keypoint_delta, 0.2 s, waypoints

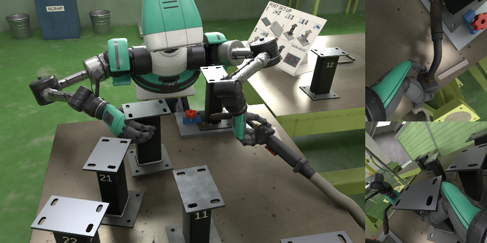R -102 551 819, 89 37 27, 28 1 -96, 44, tips 7 17 124, 19 75 125, 3 76 125, -12 76 121, -28 76 109. L 256 615 866, 89 44 10, 44 -90 0, 52, tips 13 -15 124, 24 -83 125, 7 -81 125, -10 -43 56, -22 -41 51. Base. Camera 722, 0 55 83, 100 0 0

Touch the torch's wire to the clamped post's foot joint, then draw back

R498493503505501485496500513t511540488i501478494m501488497r500495499l501497500 L497501506496505495513480495t505463489i498523496m499521493r500500500l500500500 B500500500
